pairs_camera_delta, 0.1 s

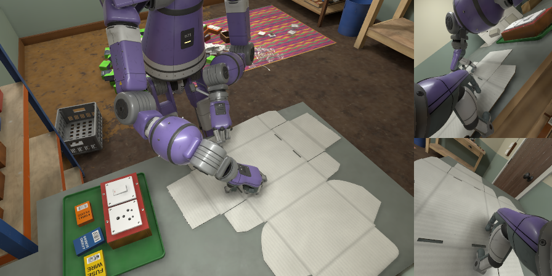R 111 154 774, 3 68 73, 99 -13 8, 29, tips 16 17 107, 16 78 108, 6 44 74, -10 40 66. L 37 11 893, 5 78 63, -13 -62 78, 32, tips 17 -14 108, 16 -77 108, 6 -44 74, -10 -41 66. Base. Camera 677, -3 -67 -74

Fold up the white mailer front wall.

R: position x=-2 y=+9 z=+12 rotation rx=+0.5 ry=-0.5 rz=+0.4 grip=+6 thumb thumb_x=+0 thumb_y=-3 thumb_z=+1 index index_x=-2 index_y=+6 index_z=+3 middle middle_x=+0 middle_y=-1 middle_z=+0 ring ring_x=+0 ring_y=+0 ring_z=+0 | L: position x=+3 y=+1 z=-3 rotation rx=-0.2 ry=+0.1 rz=+0.0 grip=-16 thumb thumb_x=-3 thumb_y=-5 thumb_z=-2 index index_x=+0 index_y=+0 index_z=+0 middle middle_x=+0 middle_y=+0 middle_z=+1 ring ring_x=+0 ring_y=+0 ring_z=+0
